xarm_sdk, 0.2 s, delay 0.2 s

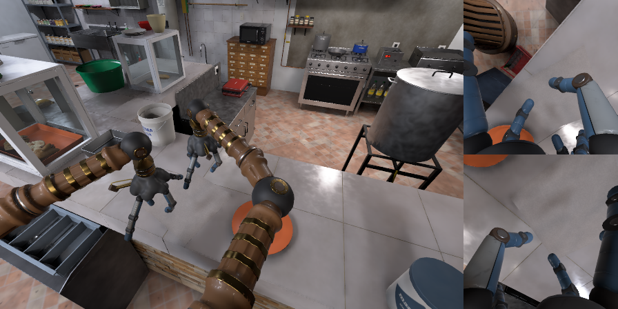R 755 -529 127, -1 1 -100, 74 67 0, 52, tips 0 -36 179, 146 0 157, 0 36 179, -146 0 158. L 625 -307 126, 0 1 -100, 73 68 1, 52, tips 0 36 179, 146 0 157, 0 -35 178, -144 0 159. Camera 88 -375 771, 70 -30 -65, -40 -92 -1
right.set_servo_cartesian([754.8, -529.4, 126.6, -180.0, -0.7, 131.9])
right.set_gripper_position(228)
right.move_thumb(0.0, -35.9, 178.7)
right.move_index(145.8, 0.0, 157.4)
right.move_middle(0.0, 36.1, 178.8)
right.move_ring(-145.8, 0.0, 157.8)
left.set_servo_cartesian([624.7, -306.8, 126.1, 179.7, -0.4, 132.7])
left.set_gripper_position(226)
left.move_thumb(0.0, 36.2, 178.6)
left.move_index(145.8, 0.0, 157.2)
left.move_middle(-0.3, -35.4, 178.4)
left.move_ring(-144.5, 0.0, 159.0)

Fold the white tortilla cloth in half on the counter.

right.set_servo_cartesian([761.2, -525.3, 129.1, -179.7, -0.1, 131.2])
right.set_gripper_position(227)
right.move_thumb(0.0, -35.7, 178.6)
right.move_index(145.9, 0.0, 157.3)
right.move_middle(-0.6, 35.6, 178.9)
right.move_ring(-146.2, 0.0, 157.6)
left.set_servo_cartesian([631.8, -301.8, 128.3, 180.1, -0.3, 131.0])
left.set_gripper_position(227)
left.move_thumb(0.0, 36.0, 178.6)
left.move_index(145.5, 0.0, 158.0)
left.move_middle(-0.3, -35.3, 178.5)
left.move_ring(-145.8, 0.0, 157.7)
